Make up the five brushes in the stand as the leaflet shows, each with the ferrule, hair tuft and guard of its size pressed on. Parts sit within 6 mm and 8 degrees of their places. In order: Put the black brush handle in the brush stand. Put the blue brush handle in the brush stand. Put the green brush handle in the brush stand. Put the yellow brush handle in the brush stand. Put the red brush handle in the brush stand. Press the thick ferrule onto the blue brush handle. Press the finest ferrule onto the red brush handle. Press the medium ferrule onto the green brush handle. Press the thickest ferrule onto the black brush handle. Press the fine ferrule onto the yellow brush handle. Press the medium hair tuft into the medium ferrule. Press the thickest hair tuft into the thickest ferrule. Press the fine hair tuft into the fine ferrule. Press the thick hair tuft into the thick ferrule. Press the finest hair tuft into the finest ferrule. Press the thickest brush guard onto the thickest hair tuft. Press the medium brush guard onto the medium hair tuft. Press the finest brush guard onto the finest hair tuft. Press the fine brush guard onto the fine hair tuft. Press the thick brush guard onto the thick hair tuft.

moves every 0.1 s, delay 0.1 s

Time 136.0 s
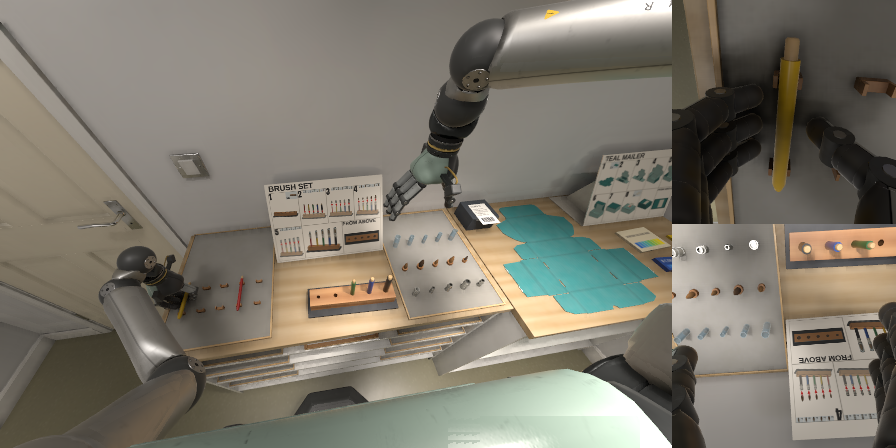C548 R551594349500600500401500486126t500425645i523574647m500574647r477574647e603502298 L373682329500600501599500515032t500526645i523476647m500476647r477476647e425631263 E492548

hold
Lt500499500m500501500r500501500
L499500498t500496500i500504500m500504500r500504500
L498500498499500500500t500495500i500505500m500505500r500505500
Lt500495500m500505500r500505500
Lt500495500i500505500m500505500r500505500
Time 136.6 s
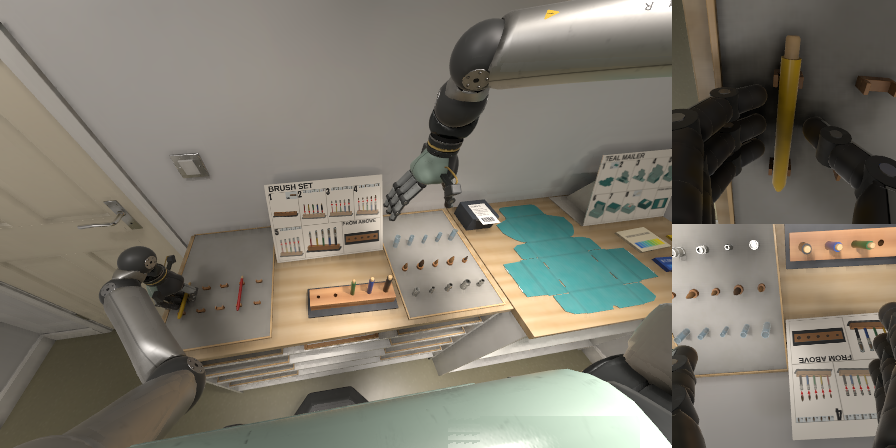C548 R551594349500600500401500486126t500425645i523574647m500574647r477574647e603502298 L373683329500600500599500515025t500522645i523480647m500480647r477479647e425631263 E492548

Lt500495500i500505500m500505500r500505500
Lt500495500i500505500m500505500r500505500
Lt500495500i500505500m500505500r500505500
Lt500495500i500505500m500505500r500505500
Lt500495500i500505500m500505500r500505500
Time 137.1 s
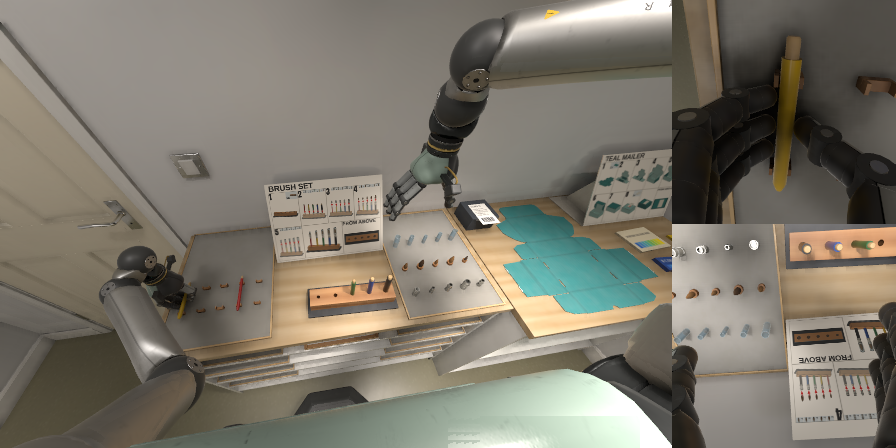C548 R551594349500600500401500486126t500425645i523574647m500574647r477574647e603502298 L373683329500600500599500515011t500516645i523486647m500487647r477486647e425631263 E492548

Lt500499500i500505500m500506500r500505500
Lt500498499i500501499m500502499r500501499
Lt500492497i500503498m500503498r500503498
Lt500487494i500505497m500505497r500505497
Lt500486494m500506497r500506498
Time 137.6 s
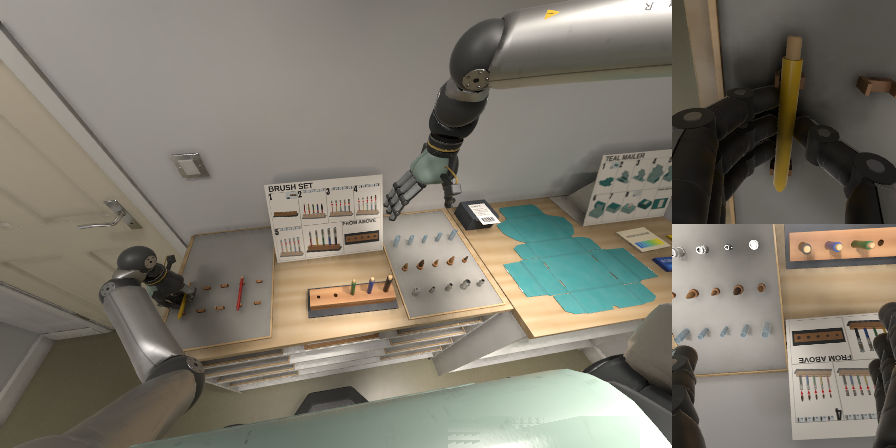C548 R551594349500600500401500486126t500425645i523574647m500574647r477574647e603502298 L373683329500600500599500515007t500514645i523489646m500489647r477489646e425631263 E492548

Li500506498
Lm500507498
hold
hold
Le497497504
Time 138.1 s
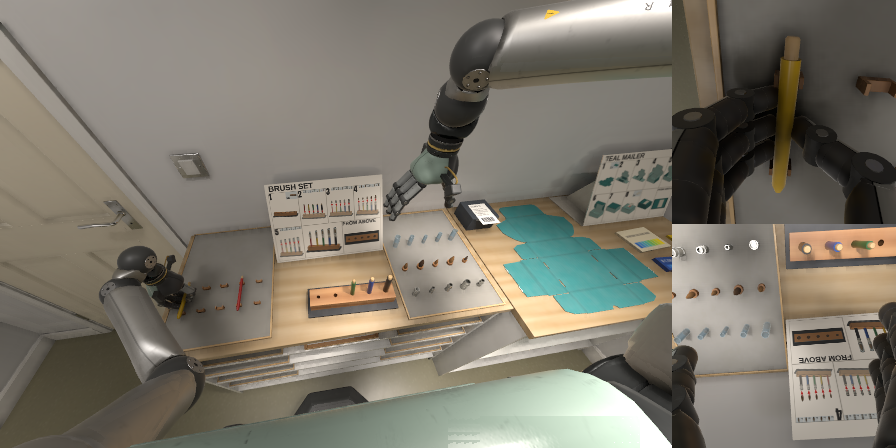C548 R551594349500600500401500486126t500425645i523574647m500574647r477574647e603502298 L373683329500600500599500515006t500513644i523489646m500489647r477489646e425631263 E492548

hold
L500499499e496496507
hold
L501498499
L501496498
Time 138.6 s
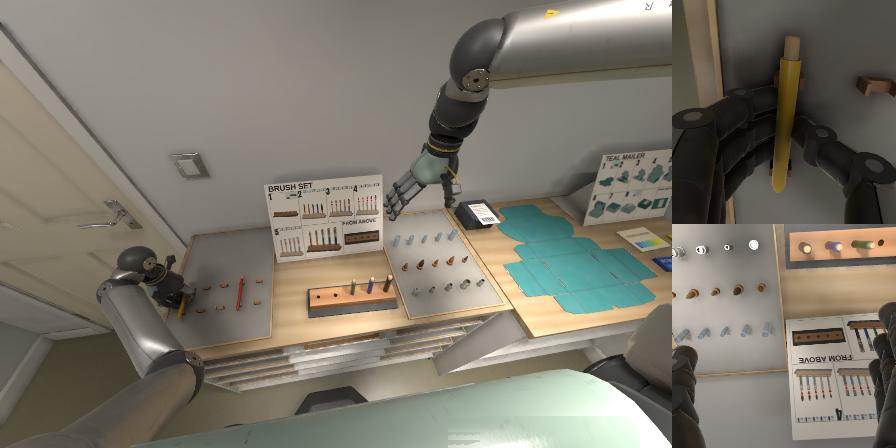C548 R551594349500600500401500486126t500425645i523574647m500574647r477574647e603502298 L373683329500600500599500515006t500513644i523489646m500489647r477489647e424630265 E492548

L500493498
L500491500502501500500
L500488502505501501500
L499486504510500502500
L499485505515500502500
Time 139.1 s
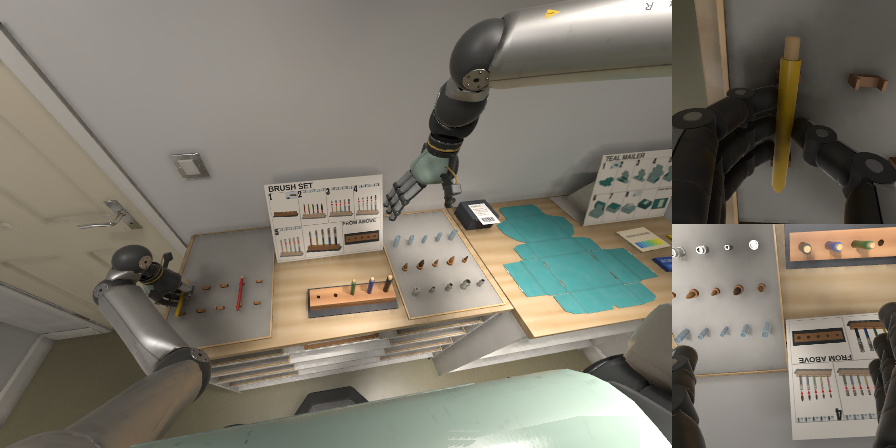C548 R551594349500600500401500486126t500425645i523574647m500574647r477574647e603502298 L373678329499600505599500515006t500513644i523489646m500489647r477489647e427630267 E492548

L500486506516501502500
L500487506516501502500
L501489506515502502500
L504490508514503501500
L507490509514504501500
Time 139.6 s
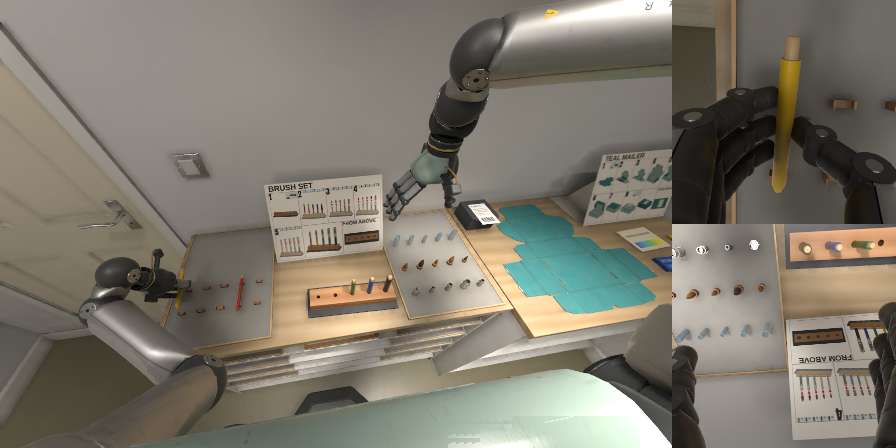C548 R551594349500600500401500486126t500425645i523574647m500574647r477574647e603502298 L373672334496594534599500512006t500513644i523489646m500489647r477489647e435632264 E492548

L508490509515504501500e507502497
L510490508514505500500
L512490509514506500500
L513491509514507500500t500489496m500508497r500507497
L514493508514507500500e506503491
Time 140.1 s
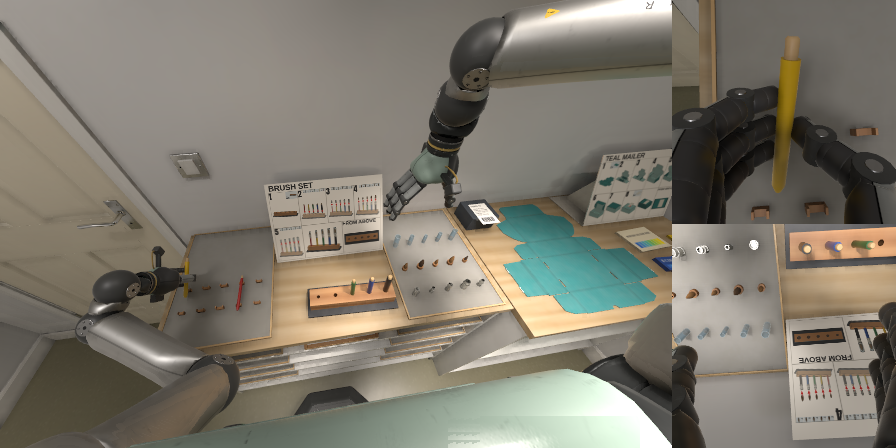C548 R551594349500600500401500486126t500425645i523574647m500574647r477574647e603502298 L379666340500582558600499502006t500512644i523489646m500489647r477489647e441632264 E492548

L515493508514507500500e502506485
L516494507513507500500e500507482
L517493506513506499500e500507482
L518493505513506499500e501507481
L519494503512506499500e502507480
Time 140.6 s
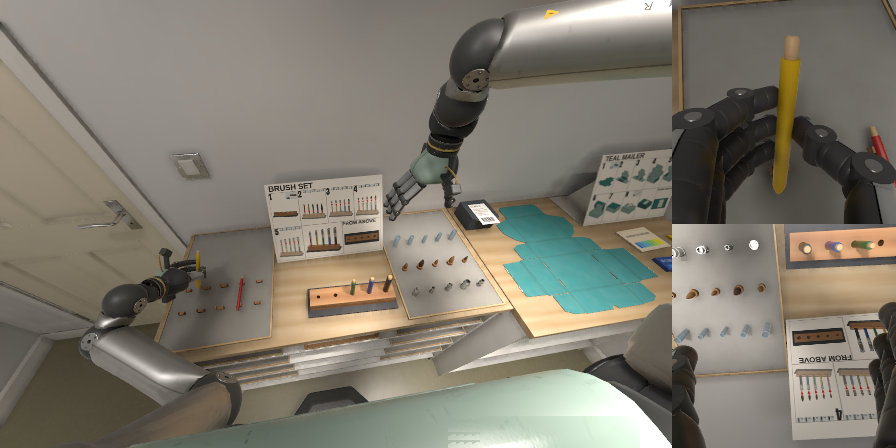C548 R551594349500600500401500486126t500425645i523574647m500574647r477574647e603502298 L388663346508565575599499489005t500513645i523489646m500490647r477489646e443635257 E492548

L519493501512505499500e503506480
L521494499512505498500e506505479
L524495498512505497500e508504479
L528495497512505497500e509505475
L531495496513505497500e509505471
